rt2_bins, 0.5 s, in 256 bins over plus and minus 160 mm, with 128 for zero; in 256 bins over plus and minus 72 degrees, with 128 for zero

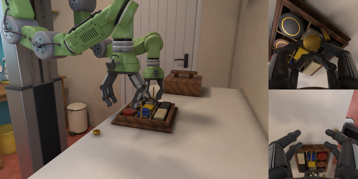R 535 -252 149, 0 0 -100, -100 -6 0, 61, tips 19 -38 146, 18 38 147, -18 37 147, -18 -38 146. L 542 54 68, 6 -9 -99, 83 56 0, 35, tips 18 22 146, 18 -29 146, -18 -5 146, -18 5 146. Base. Camera 763 -740 333, -36 90 -26, 93 37 0

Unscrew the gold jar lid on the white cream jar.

0 128 128 128 128 128 128 134 128 128 128 128 128 128 128 128 128 128 128 128 131 131 128 128 128 163 214 128 128 128 128 128 128 128 128 128 128 128 128 128 128 128
